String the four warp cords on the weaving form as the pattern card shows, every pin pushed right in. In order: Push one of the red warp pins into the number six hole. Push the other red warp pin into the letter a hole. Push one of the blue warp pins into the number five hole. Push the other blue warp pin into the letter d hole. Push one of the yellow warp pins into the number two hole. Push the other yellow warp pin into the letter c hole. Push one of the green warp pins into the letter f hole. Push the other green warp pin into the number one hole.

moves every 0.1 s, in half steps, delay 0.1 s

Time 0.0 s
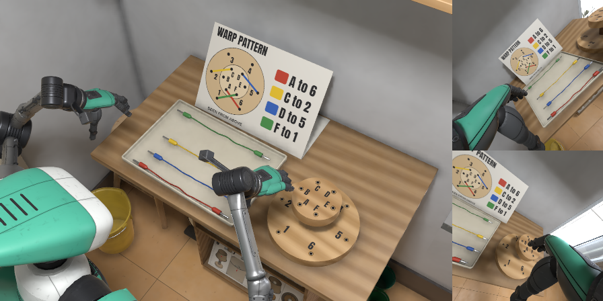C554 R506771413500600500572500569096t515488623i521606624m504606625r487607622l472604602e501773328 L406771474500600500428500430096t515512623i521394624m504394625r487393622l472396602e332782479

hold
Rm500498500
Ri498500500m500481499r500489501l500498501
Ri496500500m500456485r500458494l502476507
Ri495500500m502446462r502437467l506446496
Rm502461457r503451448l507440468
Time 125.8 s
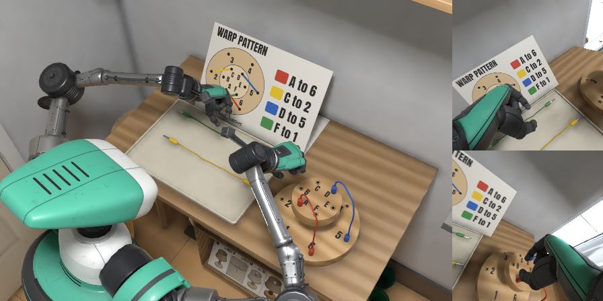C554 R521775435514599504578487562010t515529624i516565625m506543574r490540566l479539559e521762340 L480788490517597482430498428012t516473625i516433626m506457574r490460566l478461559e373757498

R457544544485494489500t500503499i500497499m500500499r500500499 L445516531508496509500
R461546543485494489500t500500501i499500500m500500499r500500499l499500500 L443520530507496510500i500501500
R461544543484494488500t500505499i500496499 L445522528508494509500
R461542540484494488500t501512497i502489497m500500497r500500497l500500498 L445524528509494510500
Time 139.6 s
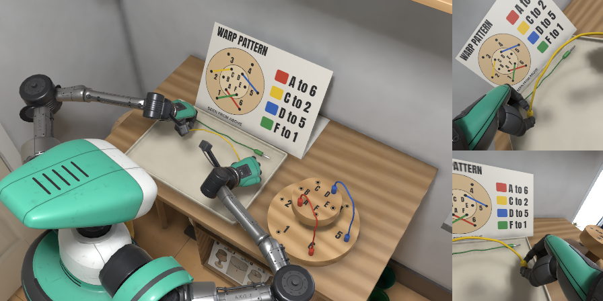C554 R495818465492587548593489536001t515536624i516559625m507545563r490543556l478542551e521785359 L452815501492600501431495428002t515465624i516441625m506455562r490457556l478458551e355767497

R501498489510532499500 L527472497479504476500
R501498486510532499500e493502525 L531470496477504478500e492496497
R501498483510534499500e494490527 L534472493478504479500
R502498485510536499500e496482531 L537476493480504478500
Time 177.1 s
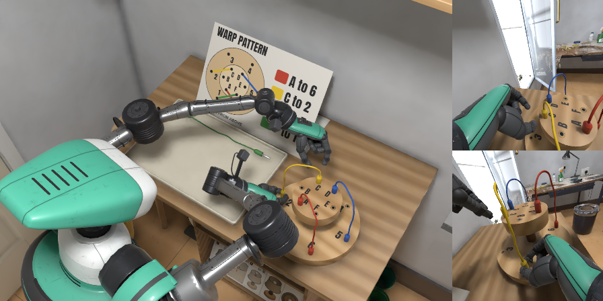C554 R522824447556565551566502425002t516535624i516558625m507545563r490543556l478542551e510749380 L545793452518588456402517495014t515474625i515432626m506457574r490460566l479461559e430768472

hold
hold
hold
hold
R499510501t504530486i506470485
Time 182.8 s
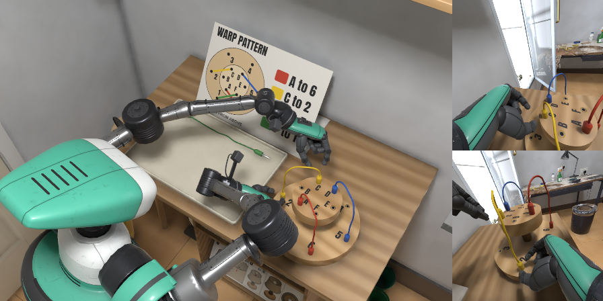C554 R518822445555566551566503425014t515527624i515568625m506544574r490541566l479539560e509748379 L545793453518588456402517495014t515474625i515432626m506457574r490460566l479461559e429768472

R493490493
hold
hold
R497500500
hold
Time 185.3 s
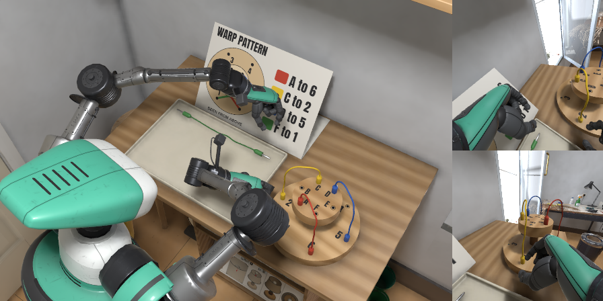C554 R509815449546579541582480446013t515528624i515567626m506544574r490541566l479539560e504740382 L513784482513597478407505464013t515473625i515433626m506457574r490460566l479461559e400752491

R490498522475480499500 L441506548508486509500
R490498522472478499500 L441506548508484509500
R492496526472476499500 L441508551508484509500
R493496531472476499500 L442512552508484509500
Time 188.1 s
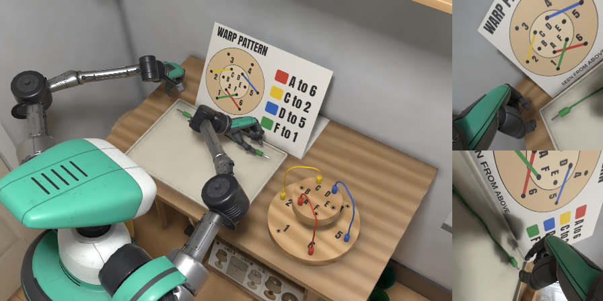C554 R506827493552577463561497579011t515528624i515565625m506544575r490540566l478539559e485770411 L440815544486599510444500417011t515472625i515434626m506457574r490460566l479461559e351762496

R504504502496496498500
R501504499
hold
hold
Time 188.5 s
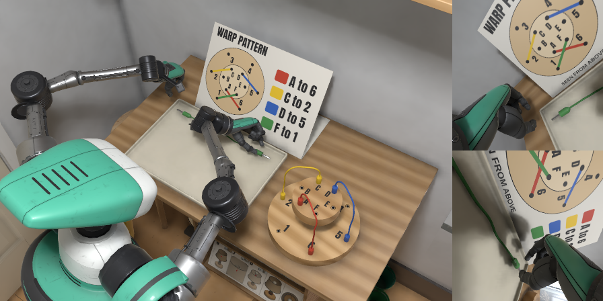C554 R507829494553575462558500581011t515528624i515565625m506544575r490540566l478539559e484773411 L440815544486599510444500417011t515472625i515434626m506457574r490460566l479461559e350762496

hold
hold
R500502500
R500506500e503514500
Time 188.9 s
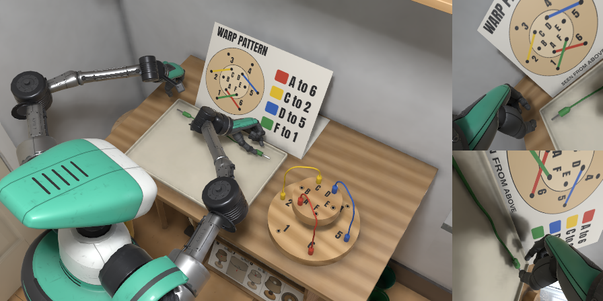C554 R507829494553575462558500581011t515528624i515565625m506544575r490540566l478539559e484773411 L440815544486599510444500417011t515472625i515434626m506457574r490460566l479461559e350762496

R499512501
R500516500
R500516500e499518499
R499516499
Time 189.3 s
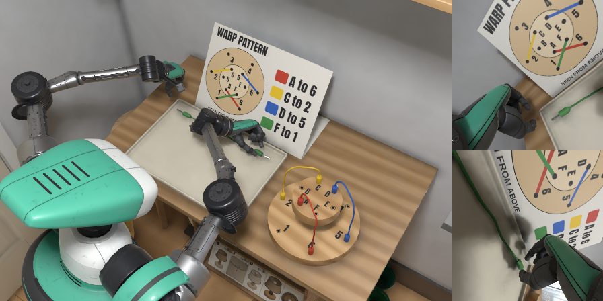C554 R507832494553575462558500581011t515528624i515565625m506544575r490540566l478539559e484776411 L440815544486599510444500417011t515472625i515434626m506457574r490460566l479461559e350763496

R499514499e500520497
R499510501
hold
R500502500
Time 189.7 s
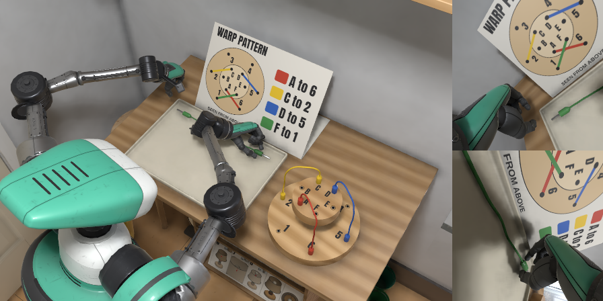C554 R506835494553575462558500581011t515528624i515565625m506544575r490540566l478539559e484780411 L440815544486599510444500417011t515472625i515434626m506457574r490460566l479461559e350762496

hold
hold
R500498500t500503500i500498500
R497498500t500504499i500497499m500500499e503508497
Rt501510497i501490497m500500497r500500498l501500499
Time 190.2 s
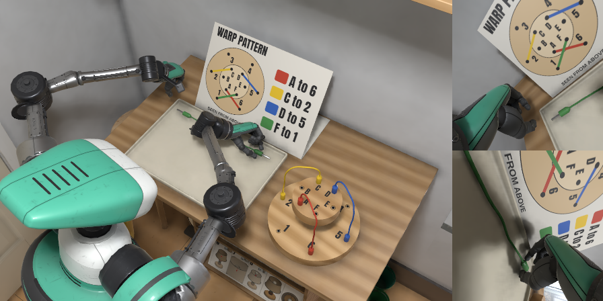C554 R506835494553575462558500581010t515529624i515565625m506544575r490540566l478539559e484780411 L440815544486599510444500417011t515472625i515434626m506457574r490460566l479461559e350762496

Rt500502500i500498500m499500500r501500500l501500501
Rt501507498i501493498m500500499r500500498l500500499
Rt501514495i502486495m500500497r500500497l500500498
Rt502517494i503483494
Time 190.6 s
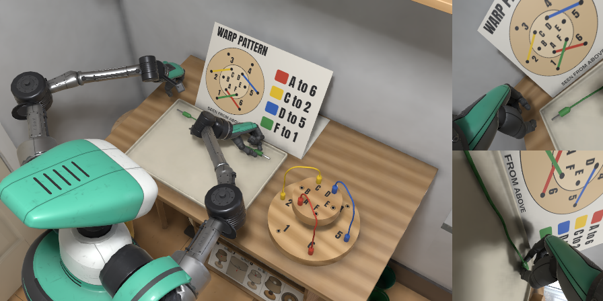C554 R506835494553575462558500581003t515534623i516560624m506543573r490540565l479539559e484781411 L440815544486599510444500417011t515472625i515434626m506457574r490460566l479461559e350763496

Ri503483494m500500497r500500497l501501497
Rt502516495m500500497r500500497
Rt502517494m500500497l501501498
Rt501516495i502485495m500500497r500501497l500500498
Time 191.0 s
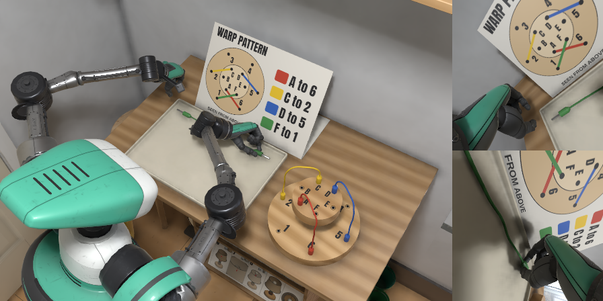C554 R506835494553575462558500581001t515535623i516559624m506544569r490540561l479540555e484781411 L440815544486599510444500417011t515472625i515434626m506457574r490460566l479461559e350763496

Rt501513496i502487496m500500497l500500498
Rt501511497i502489496m500500497r500501497l500500498
Rt501507498i501492497m500500497l500501498
Rt501509498i501491497m500501498r500501498
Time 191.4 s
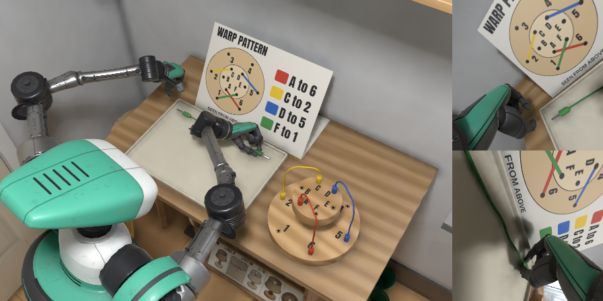C554 R506835494553575462558500581002t515535623i516559625m506544565r490541558l479540553e484781411 L440815544486599510444500417011t515472625i515434626m506457574r490460566l479461559e350763496

Rt502516494i503485494r499502499
Rt502518493i503483493l500501500
Rt502519493i503481493
hold
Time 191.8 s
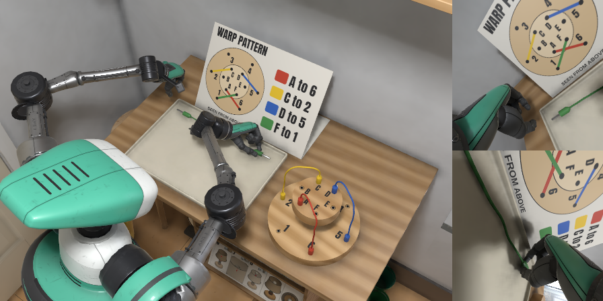C554 R506835494553575462558500581002t515535623i516559625m506545563r490543556l478541551e484781411 L440815544486599510444500417011t515472625i515434626m506457574r490460566l479461559e350763496

Rl500500499
Rt503519493
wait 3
R501502499
hold
hold
R499486501t503520492i504480491
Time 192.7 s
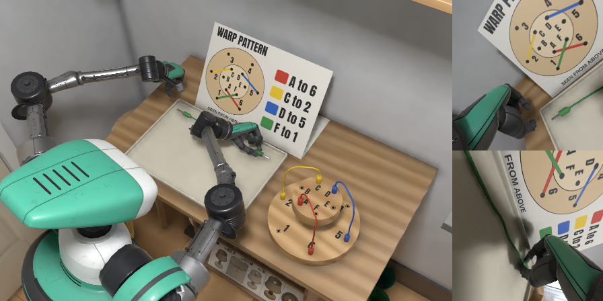C554 R506835494554575462558500581001t515535623i516559625m506545563r489543556l478542551e484781411 L440815544486599510444500417011t515472625i515434626m506457574r490460566l479461559e350763496

R499472501501498501500t503521492i504479491
R497464503504498504500
R497466503507500510500
R496470504510502518500
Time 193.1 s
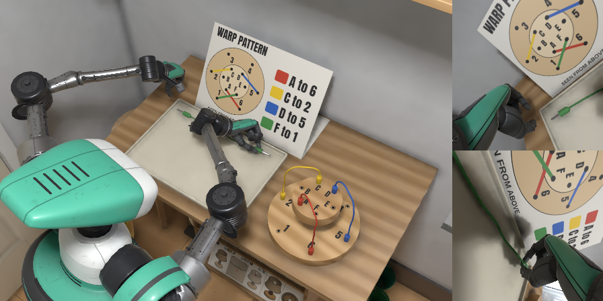C554 R506830495553577463557500582001t515535624i519559625m506545563r489543556l478542551e486778411 L440815544486599510444500417011t515472625i515434626m506457574r490460566l479461559e350763496

R496476504516502523500
R493480504517500525500t505521492i501479490
R493482501517500525500
R494484500517500525500e533508473
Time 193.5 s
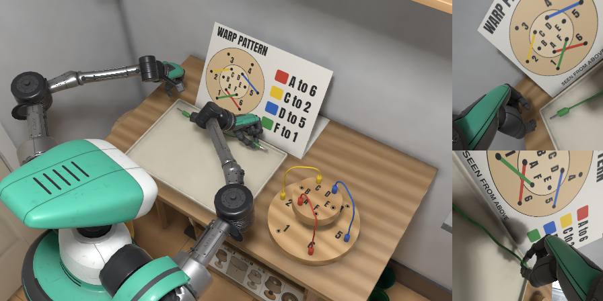C554 R504826496540587471558500582001t514536623i519558625m506545563r489543556l478542551e491776407 L440815544486599510444500417011t515472625i515434626m506457574r490460566l479461559e350763496

R496488498519500524500
R496492498519500524500
R497494497517502525500
R500496497517502525500t506522491
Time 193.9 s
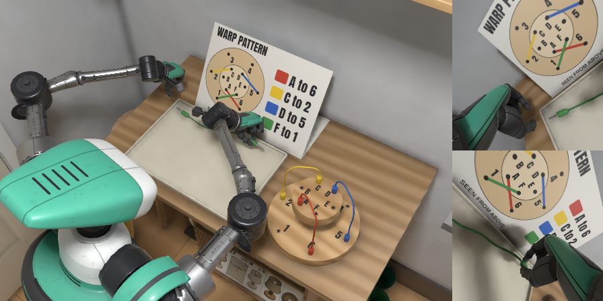C554 R502823497524596483558499582001t515535624i519558625m506545563r489543556l478542551e498777402 L440815544486599510444500417011t515472625i515434626m506457574r490460566l479461559e350762496

R500496497517500525500
R500496497517500525500
R500496497517500525500
R502496496517500525500
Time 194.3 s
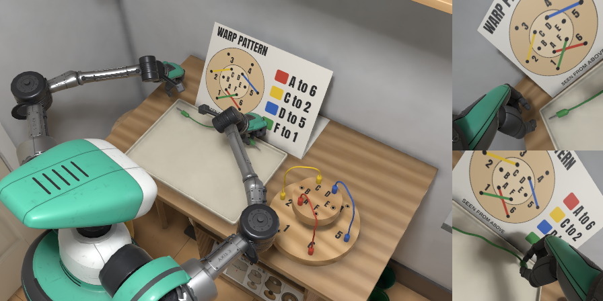C554 R502823497506600496558500581001t516535624i519558625m506545563r489543556l478542551e504780395 L440815544486599510444500417011t515472625i515434626m506457574r490460566l479461559e350762496

R502498496517500525500
R502498496517500525500
R502500496517500525500
R503500497517500522500
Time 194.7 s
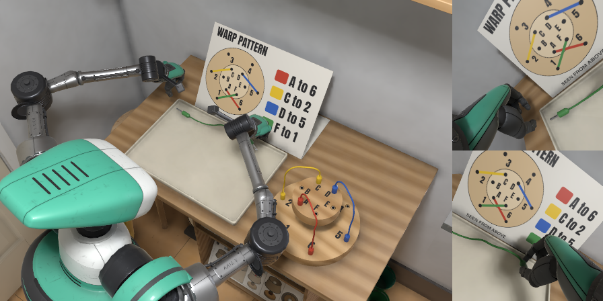C554 R501822496488599508558500581001t517535624i519558625m506545563r489543556l478542551e509784389 L440815544486599510444500417011t515472625i515434626m506457574r490460566l479461559e350762496

R501500499515500519500
R501500499511500515500
R501500499507500510500
hold
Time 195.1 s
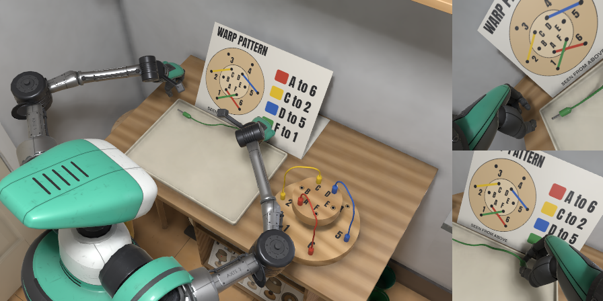C554 R501822496475595518558500581001t517535624i519558625m506545563r489543556l478542551e511788384 L440815544486599510444500417011t515472625i515434626m506457574r490460566l479461559e350762496

R500500500503500503500
hold
hold
hold
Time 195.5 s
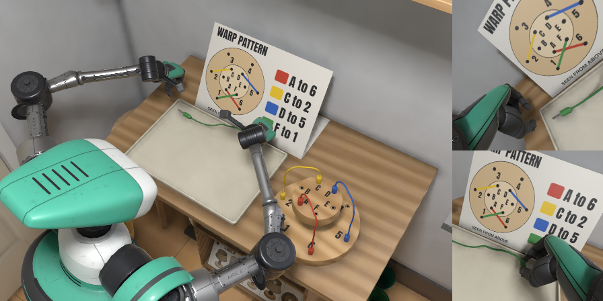C554 R501823497472594520558500581001t517535624i519558625m506545563r489543556l478542551e511789383 L440815544486599510444500417011t515472625i515434626m506457574r490460566l479461559e350762496

hold
hold
Rt505522491 L504502496504502504500
L506506492508502512500
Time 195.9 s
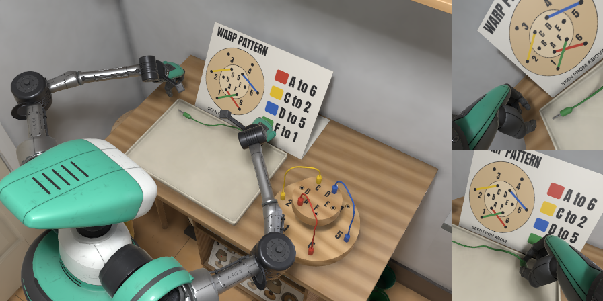C554 R501823497472594520558500581001t517535624i519558625m506545563r489543556l478542551e511789383 L440815544486599510444500417011t515472625i515434626m506457574r490460566l479461559e350762496

L509512486513504518500
L514516482516504521500
L517522480517504522500e542484508
L518524478519506524500
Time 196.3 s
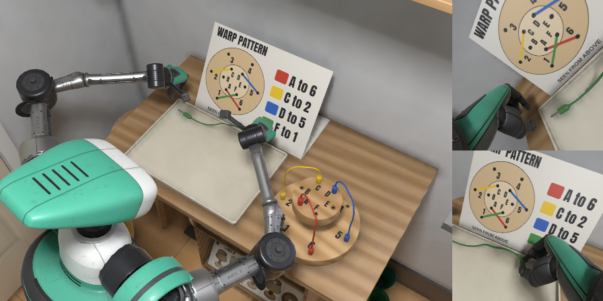C554 R501823497472594520558500581001t519535624i519558625m506545563r489543556l478542551e511789383 L441817542475595518442501419011t515472625i515434626m506457574r490460566l479461559e355761497

L521526476519506524500
L521532473517506525500
L524534473516504523500
L524536473517504522500
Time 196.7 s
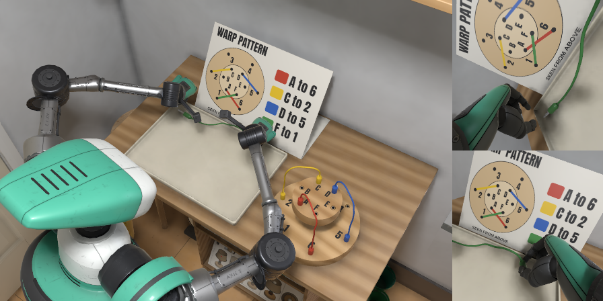C554 R501823497472594520558500581001t519535624i519558625m506545563r489543556l478542551e511789383 L445823538460586532438501421011t515472625i515434626m506457574r490460566l479461559e366759498

L521530476515504519500
L515524481509504513500
L509514489505502506500
hold
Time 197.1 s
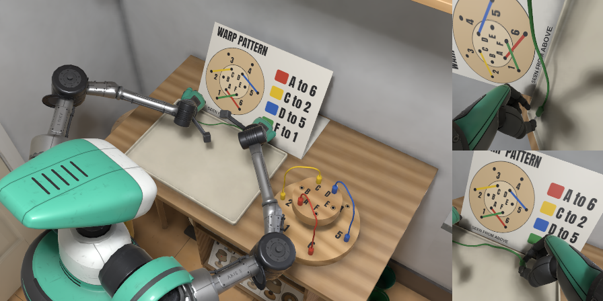C554 R501823497472594520558500581001t519535624i519558625m506545563r489543556l478542551e511789383 L449829533450576541436500423011t515472625i515434626m506457574r490460566l479461559e378760498

hold
hold
hold
hold
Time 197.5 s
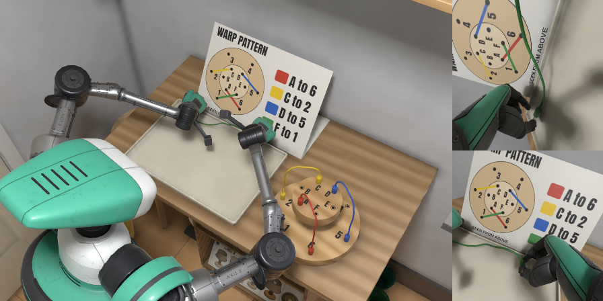C554 R501822497472594520558500581001t519535624i519558625m506545563r489543556l478542551e511789383 L449830533450576542436500423011t515472625i515434626m506457574r490460566l479461559e379760498

hold
L499502499e504494499
L499506499
L500510500
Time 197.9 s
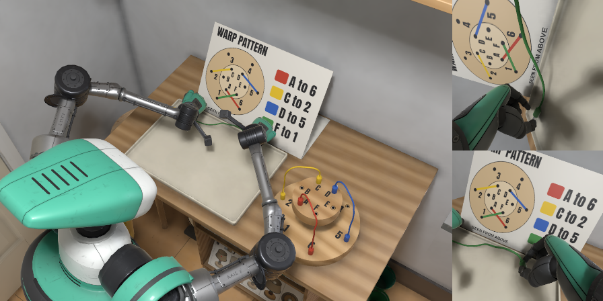C554 R501823497472594520558500581001t519535624i519558625m506545563r489543556l478542551e511789383 L449830533450576542436500423011t515472625i515434626m506457574r490460566l479461559e379760498

Rt501522492 L501510501
L501514499
L500514497
L500512497
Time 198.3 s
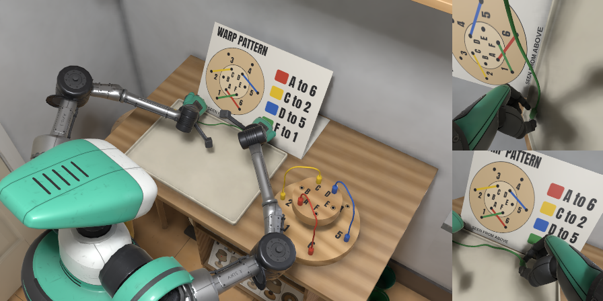C554 R501822497472594520558500581001t518535624i519558625m506545563r489543556l478542551e511789383 L450833533450576542436500423011t515472625i515434626m506457574r490460566l479461559e380761498

L501508499e497512503
hold
hold
hold
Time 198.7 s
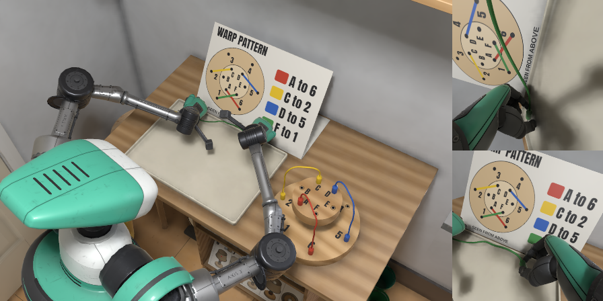C554 R501823497472594520558500581001t518535624i519558625m506545563r489543556l478542551e511790383 L450835532450576542436500423011t515472625i515434626m506457574r490460566l479461559e380763499

hold
hold
Lt501498499i500502499
L500496500t501493498i501507498r500500499
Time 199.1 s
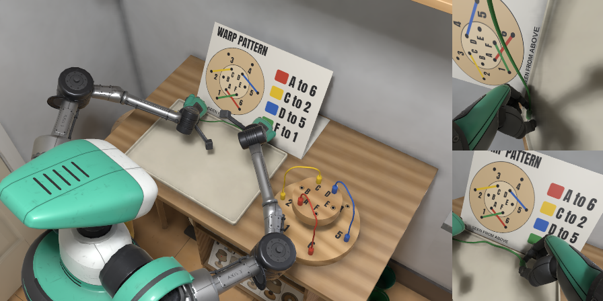C554 R501822497472594520558500581001t518535624i519558625m506545563r489543556l478542551e512790383 L450835533450576542436500423011t515472625i515434626m506457574r490460566l479461559e380763499

Lt500498500i500502500r500499500
L500496500t500495499i500504499r500500499
Lt501488497i502511497m500500497r500500497l500500498
Lt502482494i503518494r500500497l501500497
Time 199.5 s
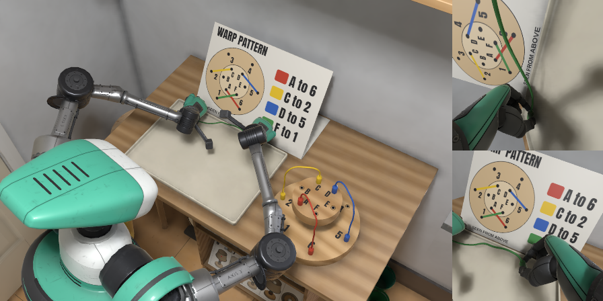C554 R501823497472594520558500581001t518535624i519558625m506545563r489543556l478542551e512790383 L450834533450576542436500423003t515467624i516439624m506457574r490460565l479461559e380762499

Lt501485495i502514495m500500497r500500497
Lt501488496i501511496m500500497r500500497l501499497
Lt501489497i501510497m500500497
Lt502483494i503516494m500500497r500500497l500500498
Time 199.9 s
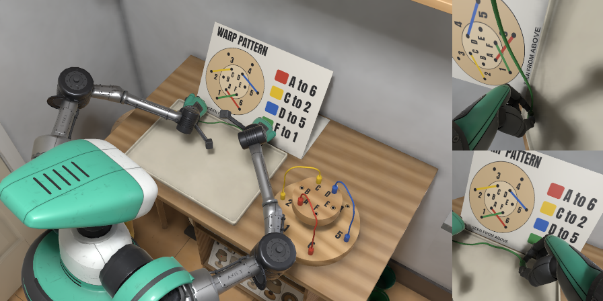C554 R501823497472594520558500581001t518535624i519558625m506545563r489543556l478542551e512790383 L450834533450576542436500423001t515465623i516441624m507457569r490460561l479460555e380762499

Lm500500497r500499497l500500498
Lt502481493i503518493m500500497l500500498
Lm500500497r500499498l500499498
hold
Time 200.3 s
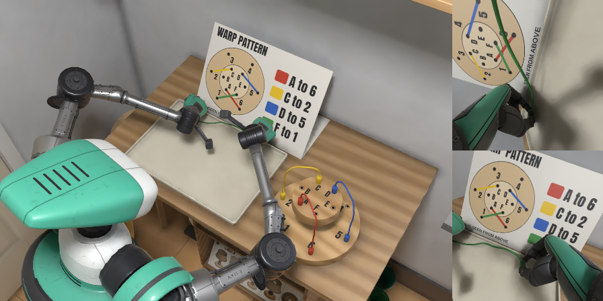C554 R501823497472594520558500581001t518535624i519558625m506545563r489543556l478542551e512790383 L450834533450576542436500423001t515465623i516441624m507457565r490459558l479460553e380762499

Lm500499498r500499498l500499499
Rt502523490 Lt502486495i503514495l500499499
R500496500i502478490 L500494500t501492497i501509497m500499499
R500494500 L499488499499502499500m500499499r499499499
R499490499501502501500i504479491 L499480499t501491497
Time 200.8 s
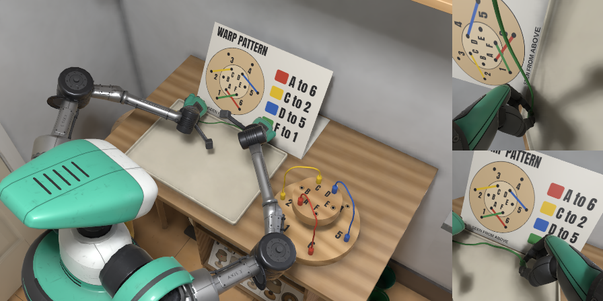C554 R501822497472594520558500581001t518535624i516558625m506545563r489543556l478542551e511790383 L450834533450576542436500423002t515465624i516440625m507456563r490458556l478459551e380762499

R497488500 L500474497497500497500
R499486499503502503500t500516494i503485494r500500499 L503470494495500494500
R499482499504502504500t499509497i501491497 L505466493492500491500
R502478493507502507500 L505464490485500486500
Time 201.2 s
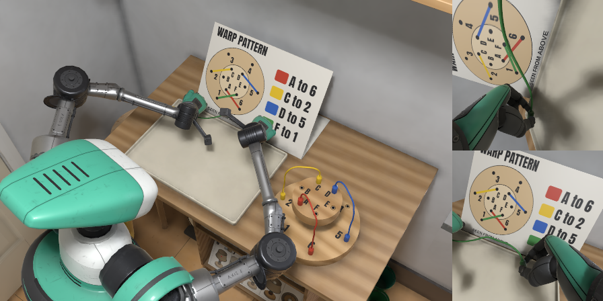C554 R501820497471593522559500581001t519536624i516558625m506545563r489543556l478542551e512789382 L450829532452578541435500424003t515465623i516441625m507455562r490457556l478458551e377761499

R502472490508504509500 L506464489481502482500
R502468485509504510500 L507466483480502478500
R501464480509504510500 L508466479480502478500e463494498
R504460478508504512500 L510468472480502478500
